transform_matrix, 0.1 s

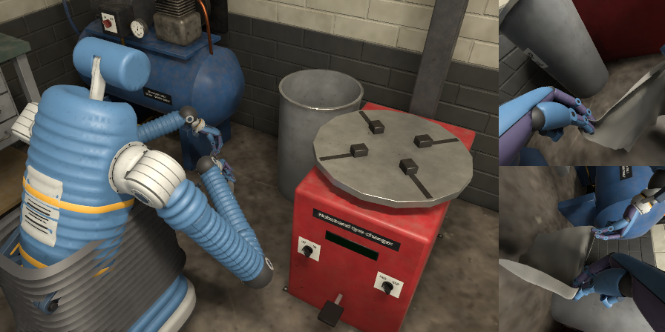R 685 -77 325, 40 -41 -82, 73 68 2, 0, tips 8 40 143, 23 40 142, 6 49 146, -9 36 57. L 818 118 324, -8 -10 -99, -81 58 1, 0, tips 15 -37 143, 26 -46 144, 7 -43 142, -9 -36 57. Camera -512 -952 1584, 66 43 -62, 54 -84 -1
right matrix: -0.552 0.729 0.405 0.685 0.606 0.684 -0.406 -0.077 -0.573 0.021 -0.819 0.325; gripper: 0.000; thumb: 0.008 0.040 0.143; index: 0.023 0.040 0.142; middle: 0.006 0.049 0.146; ring: -0.009 0.036 0.057
left matrix: -0.575 -0.814 -0.082 0.818 -0.807 0.581 -0.103 0.118 0.131 0.007 -0.991 0.324; gripper: 0.000; thumb: 0.015 -0.037 0.143; index: 0.026 -0.046 0.144; middle: 0.007 -0.043 0.142; ring: -0.009 -0.036 0.057

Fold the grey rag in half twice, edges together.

right matrix: -0.586 0.675 0.448 0.686 0.548 0.737 -0.396 -0.079 -0.597 0.013 -0.802 0.324; gripper: 0.001; thumb: 0.018 0.080 0.132; index: 0.017 0.023 0.132; middle: 0.004 0.022 0.129; ring: -0.009 0.035 0.058
left matrix: -0.643 -0.761 -0.088 0.837 -0.753 0.649 -0.106 0.102 0.137 -0.002 -0.991 0.324; thumb: 0.019 -0.080 0.131; index: 0.016 -0.023 0.131; middle: 0.004 -0.023 0.129
